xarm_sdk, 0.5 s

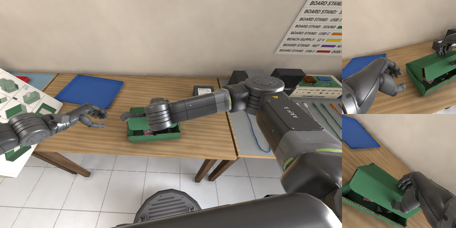R 444 -7 925, 15 -1 -99, 99 -7 15, 43, tips 16 17 124, 21 75 125, 4 75 125, -13 75 122, -27 78 110. L 443 216 940, 5 -52 -85, -98 15 -15, 26, tips 15 -26 125, 21 -67 125, 4 -67 125, -13 -68 121, -28 -70 109. Base. Head -9 51. Camera 74 -10 1414, 60 -10 -79, -16 -99 0
right.set_servo_cartesian([443.6, -7.5, 925.2, 171.1, -0.1, 86.2])
right.set_gripper_position(377)
right.move_thumb(16.0, 17.2, 124.1)
right.move_index(21.0, 75.0, 124.9)
right.move_middle(4.2, 74.7, 125.2)
right.move_ring(-12.9, 75.5, 121.8)
right.move_little(-27.0, 78.1, 109.7)
left.set_servo_cartesian([443.4, 215.8, 939.5, -169.8, -30.1, -103.9])
left.set_gripper_position(233)
left.move_thumb(15.0, -25.9, 124.6)
left.move_index(21.1, -67.5, 125.1)
left.move_middle(4.3, -67.0, 125.2)
left.move_ring(-12.5, -67.8, 121.3)
left.move_little(-28.0, -69.7, 109.0)
base.move(0.0, 0.0, 0.0)
head.move(-9.1, 51.4)

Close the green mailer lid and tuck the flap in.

right.set_servo_cartesian([439.1, -7.1, 913.3, 167.4, 0.2, 86.2])
right.set_gripper_position(352)
right.move_thumb(13.9, 20.0, 124.2)
right.move_index(21.0, 74.9, 124.9)
right.move_middle(4.0, 74.2, 125.0)
right.move_ring(-12.9, 75.0, 121.8)
right.move_little(-27.1, 77.7, 109.7)
left.set_servo_cartesian([443.6, 215.7, 939.4, -169.9, -30.1, -103.9])
left.move_thumb(15.7, -25.7, 124.6)
left.move_index(21.1, -68.0, 124.9)
left.move_middle(4.4, -66.9, 125.3)
left.move_ring(-12.5, -67.3, 121.4)
left.move_little(-28.0, -69.9, 109.0)
base.move(0.0, -0.1, 0.0)
head.move(-9.0, 51.4)
